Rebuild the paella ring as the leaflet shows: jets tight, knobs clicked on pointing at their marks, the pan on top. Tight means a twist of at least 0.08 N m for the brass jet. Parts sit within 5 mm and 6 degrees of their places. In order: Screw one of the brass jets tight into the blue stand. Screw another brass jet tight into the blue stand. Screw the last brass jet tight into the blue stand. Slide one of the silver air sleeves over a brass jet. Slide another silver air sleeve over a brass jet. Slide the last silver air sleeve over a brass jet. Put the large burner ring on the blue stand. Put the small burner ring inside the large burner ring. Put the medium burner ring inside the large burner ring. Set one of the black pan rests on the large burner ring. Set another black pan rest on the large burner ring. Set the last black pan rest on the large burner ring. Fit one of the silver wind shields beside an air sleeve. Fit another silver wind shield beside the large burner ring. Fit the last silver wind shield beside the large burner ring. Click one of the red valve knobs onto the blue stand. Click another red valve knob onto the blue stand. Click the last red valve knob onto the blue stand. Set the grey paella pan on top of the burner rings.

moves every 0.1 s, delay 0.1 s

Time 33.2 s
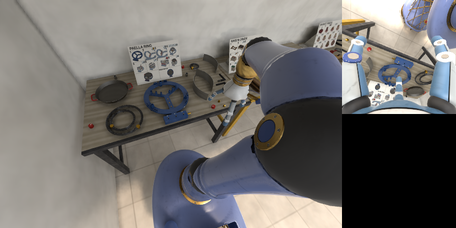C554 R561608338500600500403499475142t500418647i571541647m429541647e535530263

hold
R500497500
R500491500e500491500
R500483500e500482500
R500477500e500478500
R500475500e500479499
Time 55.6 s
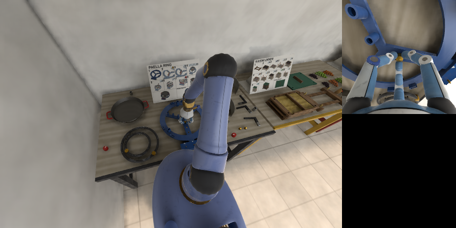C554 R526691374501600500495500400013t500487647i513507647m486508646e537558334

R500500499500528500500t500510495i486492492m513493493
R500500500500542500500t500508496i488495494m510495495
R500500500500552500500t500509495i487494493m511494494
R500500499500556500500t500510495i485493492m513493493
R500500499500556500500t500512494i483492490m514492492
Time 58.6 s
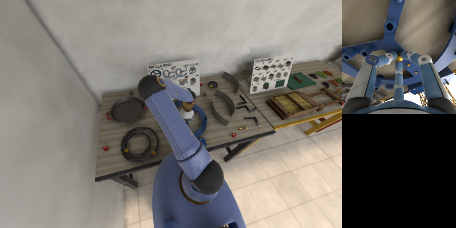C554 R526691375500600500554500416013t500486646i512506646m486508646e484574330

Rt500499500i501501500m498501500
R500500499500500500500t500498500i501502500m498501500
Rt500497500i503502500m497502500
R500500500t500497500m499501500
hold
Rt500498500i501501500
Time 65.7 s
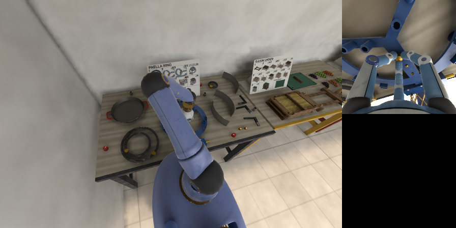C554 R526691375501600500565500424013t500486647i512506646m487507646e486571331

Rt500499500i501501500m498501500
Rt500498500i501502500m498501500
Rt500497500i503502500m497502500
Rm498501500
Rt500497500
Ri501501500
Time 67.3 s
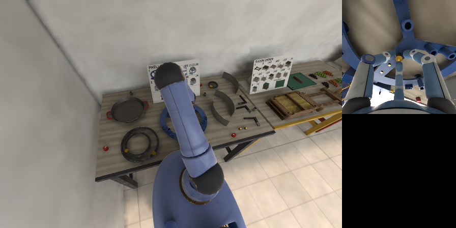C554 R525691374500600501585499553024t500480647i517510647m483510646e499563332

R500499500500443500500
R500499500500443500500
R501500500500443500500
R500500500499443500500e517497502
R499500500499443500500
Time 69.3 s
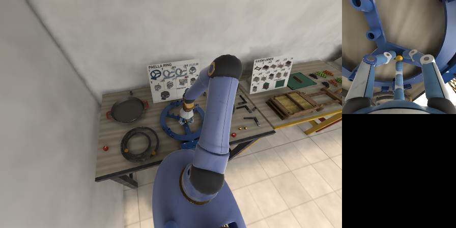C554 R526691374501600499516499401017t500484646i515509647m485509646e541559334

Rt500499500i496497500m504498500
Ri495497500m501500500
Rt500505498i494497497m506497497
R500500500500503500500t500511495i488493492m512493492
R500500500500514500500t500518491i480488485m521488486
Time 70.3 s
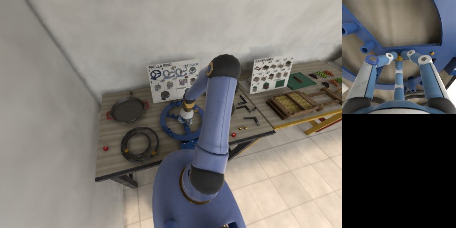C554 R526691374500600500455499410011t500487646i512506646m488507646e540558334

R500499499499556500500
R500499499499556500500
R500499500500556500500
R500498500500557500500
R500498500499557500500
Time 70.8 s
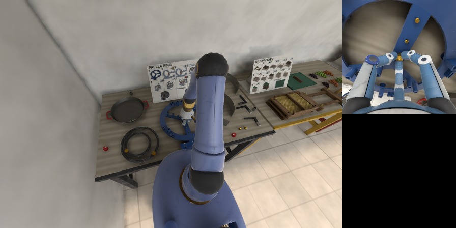C554 R526691373499600500400499498010t500488646i512507646m488507646e530557334

R500499500499556500500
R500499500500556500500
R500499500500556500500
R500499500500557500500e477502498
R500499500500556500500
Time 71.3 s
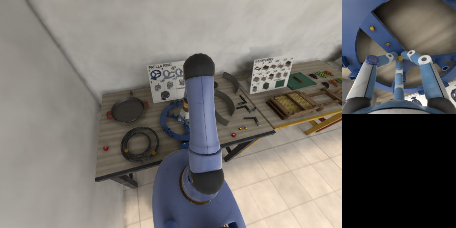C554 R525691373499600500452499588010t500488646i512507646m489507646e520558334

R500499500500555500500
R500499500500556500500
R500499500500557500500
R500499500500556500500
R500499500500556500500
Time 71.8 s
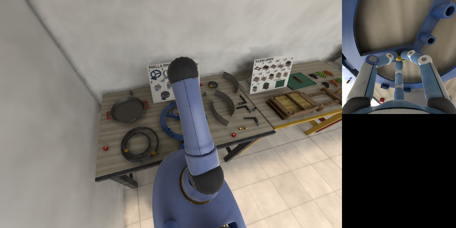C554 R525691373499600501556500583010t500488646i512507646m489507646e509560333

R501499500500556500500
R500499500500556500500
R500499500500556499500e475510497
R500499500500556499500t500522486i472487479
R501499500500555500500
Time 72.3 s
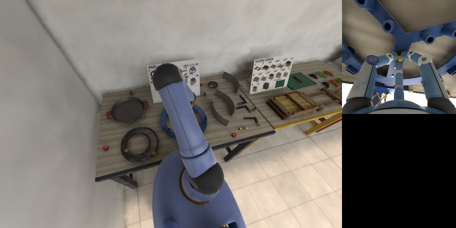C554 R525691374501600501599500490010t500488646i512507646m489507646e497564332

R501499500500547500500
R501499500500535500500t500517490i478489486m521488486
R501499500500520500500t500506497i492496496m508496496
R501499499t500499500i501500500m500501500
Rt500499500i501501500m499501500
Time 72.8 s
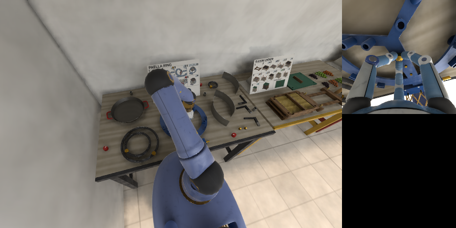C554 R526691375500600500572500430012t500487646i512507646m487507646e490569332

Rt500499500i501501500
Rt500499499i501501499m499501499
Rt500497499i503502499m498502499
hold
Ri502501500m499501500
Rm499500501
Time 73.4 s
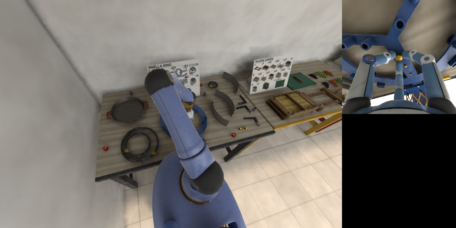C554 R526691374500600500572500431019t500483645i516509646m485509645e490568331

R500500500500497500500t500499501i501500501m499500501
R500500500500485500500t500498501m499500501e501499500
R500499500500472500500
R499499500500458500500m499500500
R500499500500448500500
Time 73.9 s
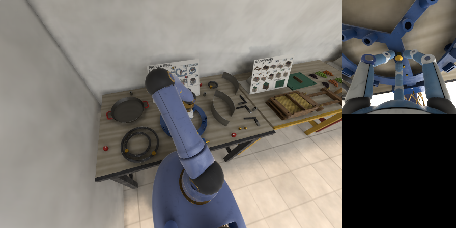C554 R526691374500600500586500449023t500480646i517510647m483510647e491568331

R500500500500445500500
R500500500500444500500
R500500500500444500500
R500499500500444500500
R500499500500443500500
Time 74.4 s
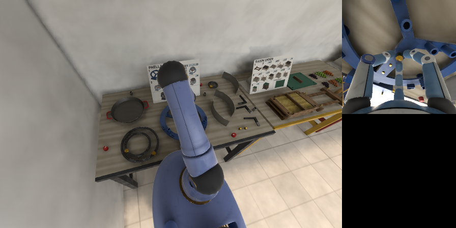C554 R525691374500600501587499549024t500480646i517510647m483510646e502562333

R501500500500444500500e519494502
R500500500500444500500
R500500500500444500500
R500499500500444500500
R501499500500444500500
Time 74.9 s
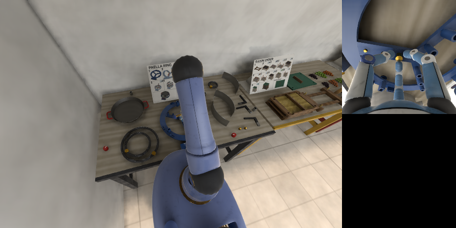C554 R525691373500600501486499599024t500480646i517510647m483510646e516558333

R500500500500444500500
R500500500499444500500
R501500501500444500500e516500501
R500500500500446500500t500502500i497499500m502499500
R500499499500454500500t500504500i495498500m504498500
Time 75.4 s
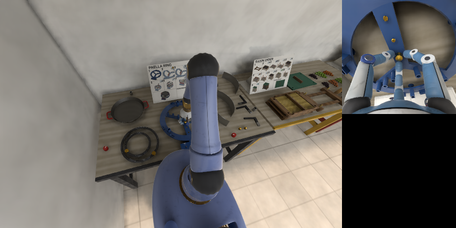C554 R526691373499600500410499544024t500480646i517510647m483510646e524557334

R500499500500465500500t500505500
R500500500500480500500t500504500i495497500m504498500
Rt500504500i495497500m504497500
Rt500501500i499499499m501500500
Rt500508496i489493493m511494494
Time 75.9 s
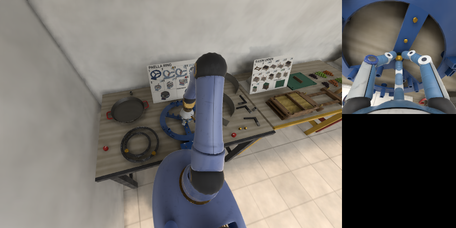C554 R526691373499600500400499491014t500485647i513508648m486508647e529557334

R500500500500502500500t500517490i479487484m522488485
R500500500500512500500t500522486i472484478m528484478
R500499500500524500500
R500499500500535500500i473485480m526484480
R499499500500543500500t500520488
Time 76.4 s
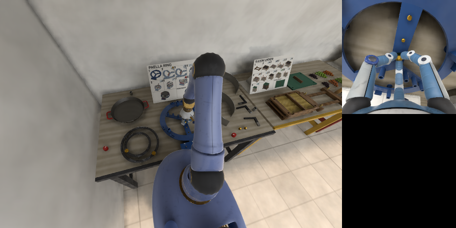C554 R526691373499600500400499510010t500487645i511506646m488507646e527557334

R499499500500546500500
R500499501500545500500
R500499501500541500500
R500499500500536500500
R500499500500531500500
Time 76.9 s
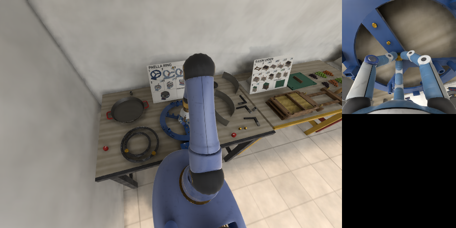C554 R525691373499600501440499580010t500487645i511506646m488507646e520557334

R500499500500528500500
R500499500500527500500
R500499500500526500500
R500499500500526500500e488502499
R500499500500527500500
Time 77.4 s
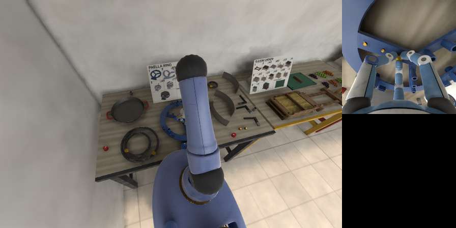C554 R525691373499600501492499600010t500487645i511506646m488507646e514558333

R500499500500526500500i473486480
R500499500500526500500
R500499499500526500500
R500499499500527500500
R500499500500527500500
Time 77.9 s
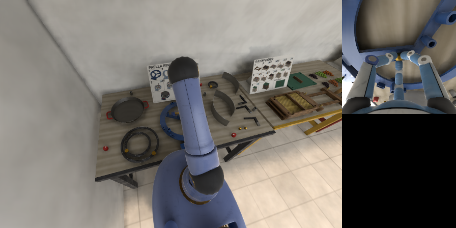C554 R525691373500600501546499589010t500487645i511506646m488507646e508560333

R500499500500527500500
R500499500500526500500
R500499500500526500500
R500499500500526500500i472488480m525483480e487504498
R500499500500527500500
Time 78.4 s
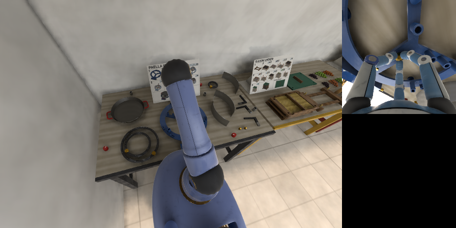C554 R525691374500600501581500558010t500487645i512505646m489508646e503561333

R500499500500527500500
R500499500500525500500i470490480m524481480
R500499500500519500500
R500499500500512500500i470491480m522478480
R500499500500509500500
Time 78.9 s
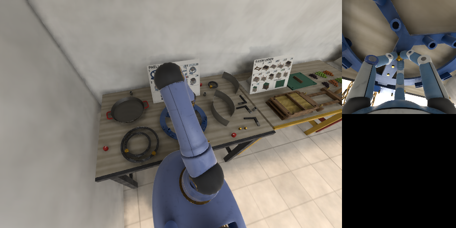C554 R525691374500600501599500515010t500487645i513504646m491510645e498564332

R500499500500509500500i469493480m521477480
R500500500500499500500
Ri468494480m521476480
hold
Ri468495480m521475480
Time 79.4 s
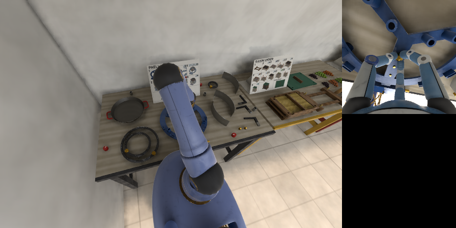C554 R525691374500600500600500510010t500487645i513504646m490510645e498564332

hold
R500500500500501500500
R500500500500507500500t501520488i468496480m521474479
R500499500500514500500
R500499500500518500500
R499499500500518500500t501516491i473495484m518479483
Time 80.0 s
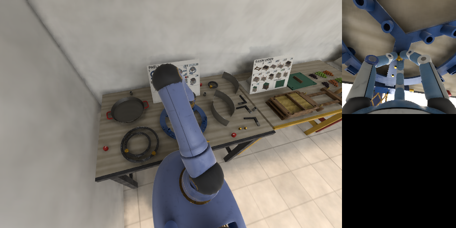C554 R525691374500600500600500496010t500487645i512504646m490510646e497565332

R500499500500512500500t500506497i490498495m507492495
Rt500499500i501501500m500499500
Rt500499500i501502500m498499500
Rt500498500i501503500m498499500
Rt500498500i501503500m497499500
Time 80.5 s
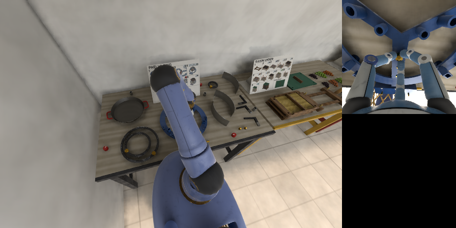C554 R525691375500600500598500482014t500485646i515503646m489512646e495565332

Rt500497500i502503500
Rt500498500m498500500
hold
Rt500499500i501502500m498500500
Rt500498500i501503500m497499500
Rt500498501i501503501
hold
